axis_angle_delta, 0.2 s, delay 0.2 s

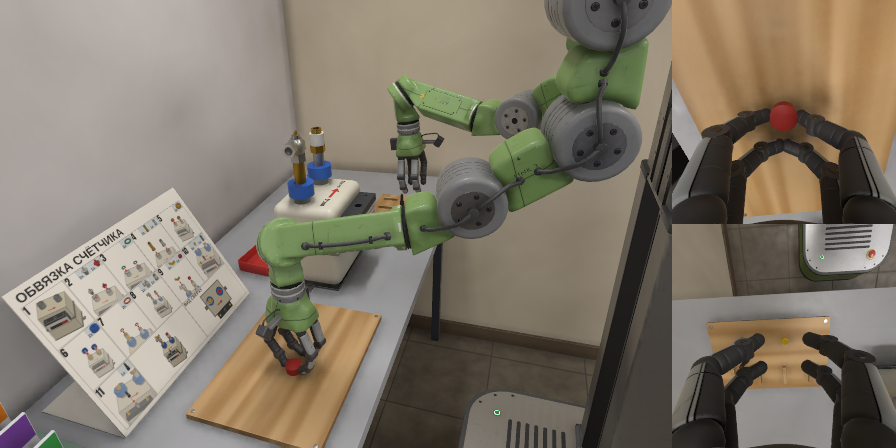R 426 -333 827, -10 -1 -100, 2 100 -2, 41, tips 18 -29 147, 18 29 146, -18 28 146, -18 -29 146. L 505 286 727, 0 0 -100, 99 -17 0, 24, tips 18 19 146, 18 -21 146, -18 -5 141, -18 5 141. Base. Camera 147 891 1370, 35 -81 -46, -93 -36 -7

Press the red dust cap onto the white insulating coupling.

right gripper: 4.2; thumb: 0.0 0.1 0.0; index: 0.0 0.0 0.0; middle: 0.0 0.0 0.0; ring: 0.0 0.0 0.0
left position: 0.0 -0.5 3.1; gripper: 0.9; thumb: 0.0 -2.5 -1.1; index: 0.0 3.5 -1.8; middle: 0.0 1.7 -1.0; ring: 0.0 -1.7 -1.0
base: 0.0 0.0 0.0
